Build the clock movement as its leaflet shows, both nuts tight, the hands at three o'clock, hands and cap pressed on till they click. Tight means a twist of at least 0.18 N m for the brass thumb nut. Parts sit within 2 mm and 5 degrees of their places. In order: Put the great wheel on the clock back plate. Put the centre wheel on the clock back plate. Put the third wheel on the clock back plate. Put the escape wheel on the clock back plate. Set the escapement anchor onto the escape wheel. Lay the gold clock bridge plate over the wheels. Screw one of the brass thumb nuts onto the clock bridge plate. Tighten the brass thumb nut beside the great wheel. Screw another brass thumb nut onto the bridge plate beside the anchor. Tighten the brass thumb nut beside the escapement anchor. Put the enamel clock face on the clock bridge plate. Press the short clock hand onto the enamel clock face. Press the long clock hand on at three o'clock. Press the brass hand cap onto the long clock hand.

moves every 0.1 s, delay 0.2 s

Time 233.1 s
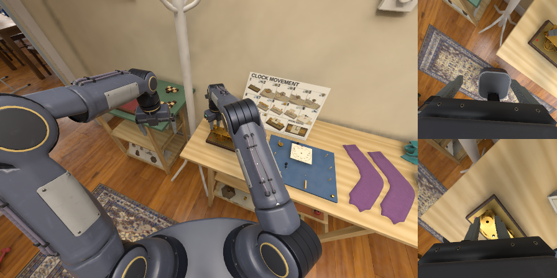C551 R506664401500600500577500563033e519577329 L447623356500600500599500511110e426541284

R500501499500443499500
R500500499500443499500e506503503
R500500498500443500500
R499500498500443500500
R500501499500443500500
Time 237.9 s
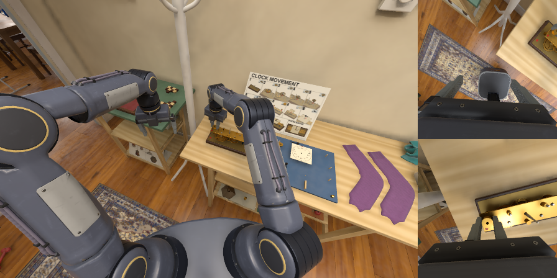C551 R506664401500600501572501430024e527577331 L447623355500600500599500511110e426541283

R499500497500556500500
R499500498500557500500
R499500498500557500500
R499500499500556500500
R499500499500557500500
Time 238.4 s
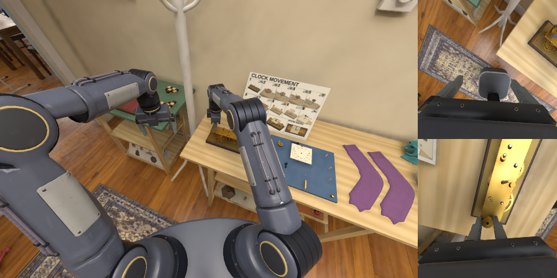C551 R506664401500600500487500401024e522577330 L447623356500600500599500511110e426541284

R499500500500555500500
R499500500501541500500
R499500501501526500500
R500500501501518500500
R500500501501517500500e492505499
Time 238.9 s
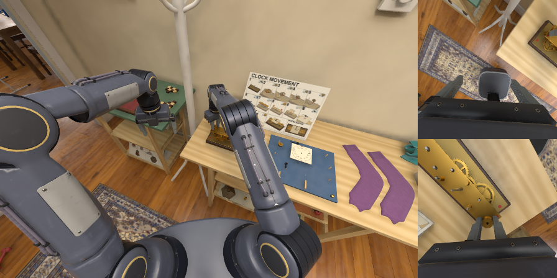C551 R505664401500600499412500452024e517578329 L447623356500600500599500511110e426541284

R501501500500517499500e479511496
R501502500500517499500e466520493
R500500501501514499515e465524493
R500500501502508499509
hold
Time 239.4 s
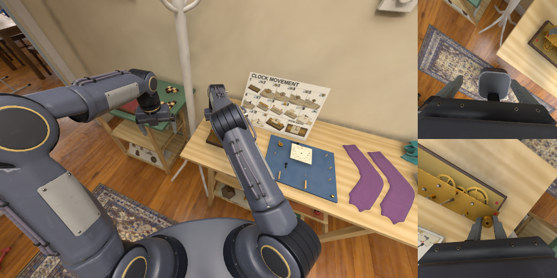C551 R505664401500600499401500485024e506584326 L447624356500600500599500511110e426541284

Re498505501
hold
hold
hold
hold
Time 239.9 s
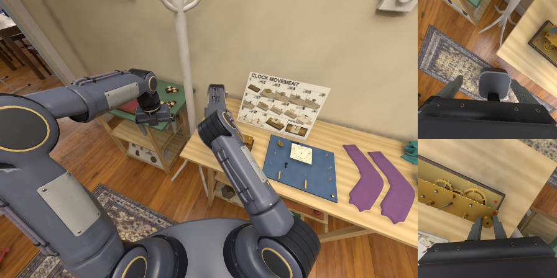C551 R505664401500600499401500490024e503585325 L447623356500600500599500511110e426541284

hold
hold
hold
R500500499500477500500
R500501499500454500500
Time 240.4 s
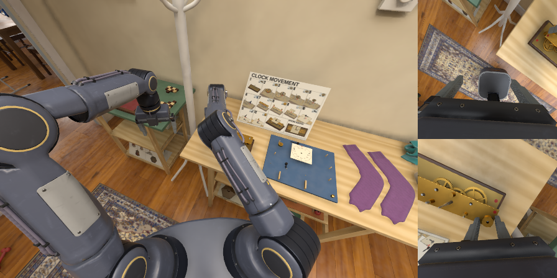C551 R505664401500600500401500489033e503585325 L447623356500600500599500511110e426541284

R500501499500444500500
R501500498500444500500
R500500498500443500500e506497503
R500500499500443500500
R499500499500443500500
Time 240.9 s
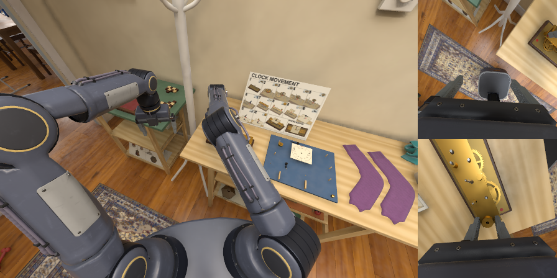C551 R506664401500600500450500414033e507582326 L447623356500600500599500511110e426541284

R500500499500442500500
R500500498500444500500
R500500499500444500500
R500500499500443500500
R500501499500443500500e508500504
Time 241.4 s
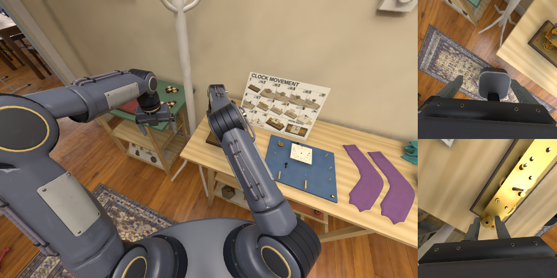C551 R505664401500600500548500412033e511579327 L447623356500600500599500511110e426541284

R500501498500443500500
R499500498500443499500
R500500499500444500500
R500500500500443500500
R500500499500444500500
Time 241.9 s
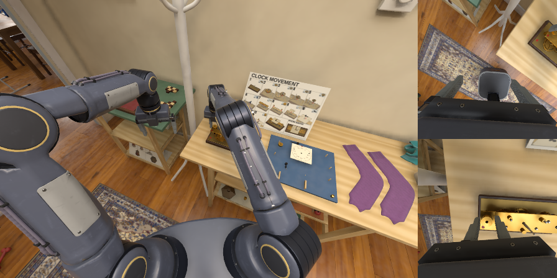C551 R506664401500600500600500497033e516578328 L447623356500600500599500511110e426541284

R499500498500443500500
R500500498500443500500
R500500499500444499500e507502503
R500501499500443499500
R500501499500443500500
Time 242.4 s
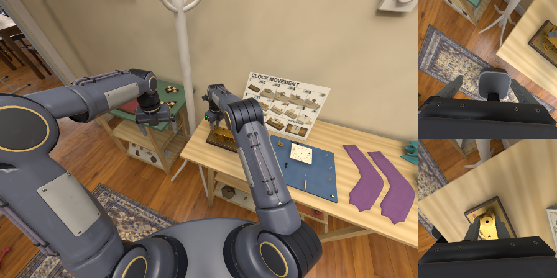C551 R506664401500600500555500584033e522577329 L447623356500600500599500511110e426541284

R501500499500442500500
R500500498500444500500
R499500498500444500500
R500501499500444500500e507503503
R499501499500444500500
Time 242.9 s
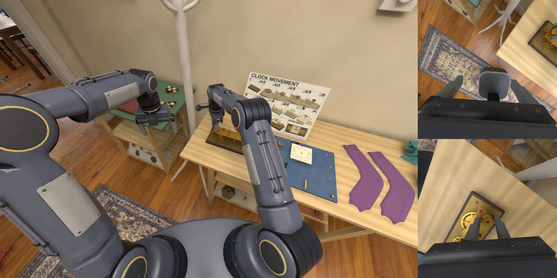C551 R506664401500600500456500590033e528577331 L447623356500600500599500511110e426541284

R499500499500444500500
R500500499500443500500
R500500499500445500500
R500500499500460500500
R499500499500475500500
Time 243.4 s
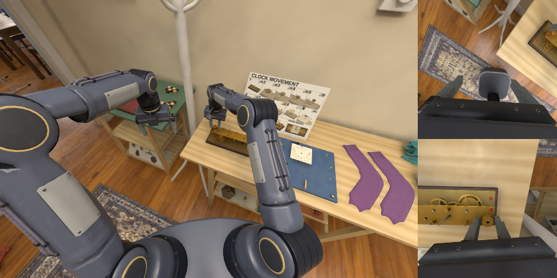C551 R505664401500600500401500510033e532578333 L447623356500600500599500511110e426541284

R500501498500483500500
R500501498500485500500
R500501498500484500500e510506504
R499501498500484500500e523513508
R500501498500485500467e534522512
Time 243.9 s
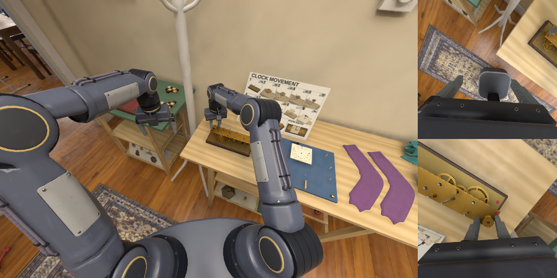C551 R505664401500600500403500476033e534578333 L447623356500600500599500511110e426541284

R500500500500490500500e525521509
R500499500
R499499499
R501500499501500500500
hold
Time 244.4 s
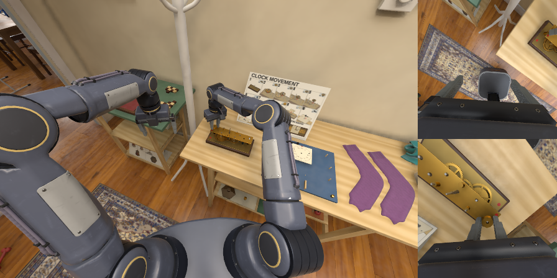C551 R505664401500600499409500459025e545585336 L447623356500600500599500511110e426541284

hold
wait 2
R501500499500523500500
R501500499500546500500
R501500499500557499500
R501500499500557499500
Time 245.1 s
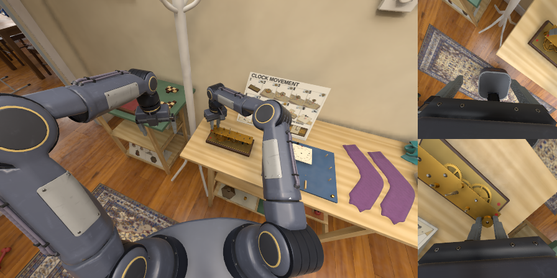C551 R505664401500600500405500469025e545584336 L447623356500600500599500511110e426541284

R501500499500558499500
R501500499500559499500
R501500499500558499500e493499499
R501500498500558499500
R502500498500558499500
